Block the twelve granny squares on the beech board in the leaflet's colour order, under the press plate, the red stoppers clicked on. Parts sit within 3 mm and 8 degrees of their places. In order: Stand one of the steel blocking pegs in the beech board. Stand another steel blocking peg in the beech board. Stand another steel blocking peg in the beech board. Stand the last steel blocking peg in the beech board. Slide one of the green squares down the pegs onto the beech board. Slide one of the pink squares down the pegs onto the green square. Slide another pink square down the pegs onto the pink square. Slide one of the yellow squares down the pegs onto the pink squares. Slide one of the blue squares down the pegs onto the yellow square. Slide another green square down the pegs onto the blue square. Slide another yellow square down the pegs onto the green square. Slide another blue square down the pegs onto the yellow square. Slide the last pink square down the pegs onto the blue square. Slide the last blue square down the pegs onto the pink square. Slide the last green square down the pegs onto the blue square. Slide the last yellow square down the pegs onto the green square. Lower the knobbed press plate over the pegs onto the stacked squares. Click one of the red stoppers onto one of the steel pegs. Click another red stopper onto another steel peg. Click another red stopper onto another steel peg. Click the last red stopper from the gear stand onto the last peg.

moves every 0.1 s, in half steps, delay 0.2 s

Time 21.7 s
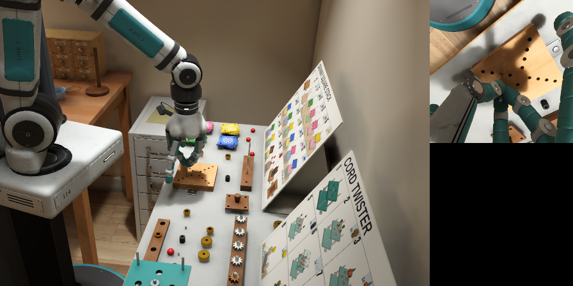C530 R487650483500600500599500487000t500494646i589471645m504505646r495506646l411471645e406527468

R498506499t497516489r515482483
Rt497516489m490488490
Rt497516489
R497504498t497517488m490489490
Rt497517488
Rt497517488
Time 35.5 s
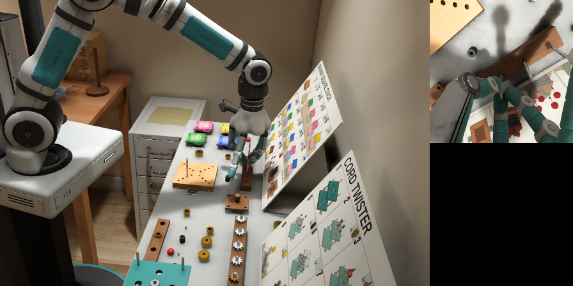C530 R528649488500600500599500487006t500489646i613463629m507509647r493508647l388464630e440537474

Rt500504497m495495498r504494495l499500499
Rt500512492i497501502m492490490r509488489l502500501
Rt500519485i494502505m488484483r512483483l505501504
Rt500521485i492503507r512484485l507502506
Ri494502505m488483485r512484488l505502504
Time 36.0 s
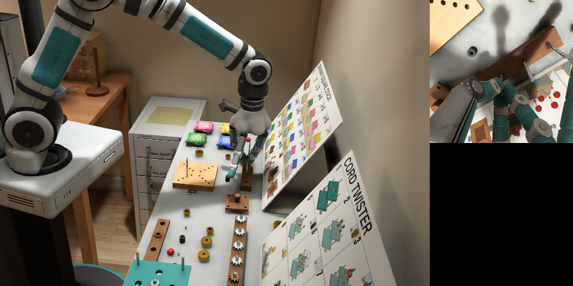C530 R528649488500600500599500487000t500492647i611464631m505506648r496504648l391464632e440537474

Rt500516489i496501503m490488490r513487491l504502503
Rt500517488m489487489r514485490l503501502
Ri498500501r514484488l504501503
Rl504501503
hold
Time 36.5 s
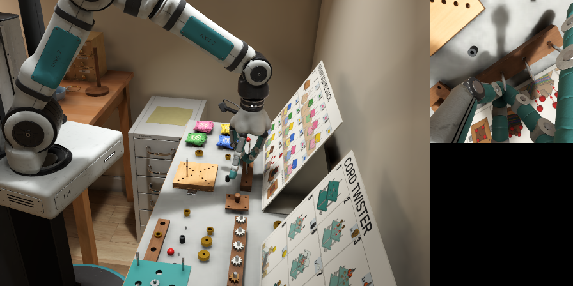C530 R528649488500600500599500487000t500495645i600468640m504502645r496501648l399467639e440537474

Rl501500500
R498498499l499500499
hold
hold
hold
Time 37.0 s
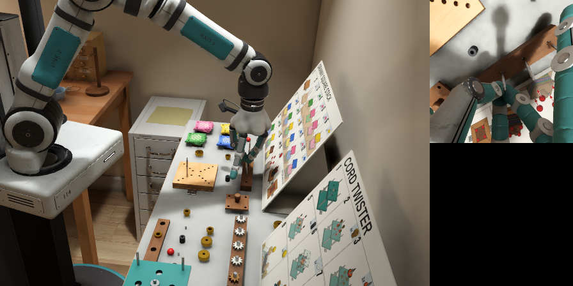C530 R528649488500600500599500487000t500495645i596468643m505502645r496501648l404469642e440537474

R498498499
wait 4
Rt500514490m490491491r512488489l492497495
Rt500503496i511497492m497500496r504499495l493498495
Rt500490501i516495487m504510501r495511500l488496491
Rt500487502m506513502r492514501l484495487
Rr492514502
Rt500493502i506498495r496507500l490497491
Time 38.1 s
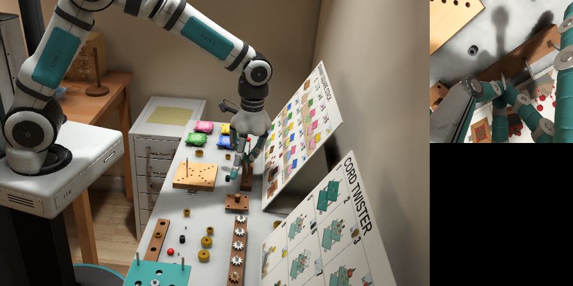C530 R528649488500600500599500487001t500491644i604466637m506506644r495505647l399467639e440537473

Ri506498495
hold
hold
Ri503499497
R495498504
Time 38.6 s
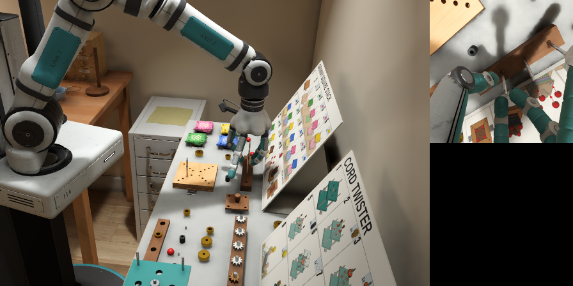C530 R528649488500600500599500487021t500481647i611464631m511515647r489515647l387464629e440537473

R495498508
R495498508
R496498507
R494498506
R495498504
hold
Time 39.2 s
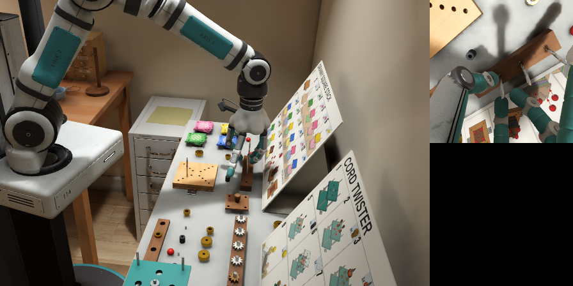C530 R528649490500600500599500487021t500481647i611464631m511515647r489515647l387463629e439537474

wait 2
Rt500504500m498497500r502497500
Rt500504498i501500499m498497498r503497498l501500501
Rt500510495i499500501m494492495r506492495l504501504
Rt500502500i502500498m499498500r501499500l500500501
Rt500503499i501500499m498497499r502497499l501500501
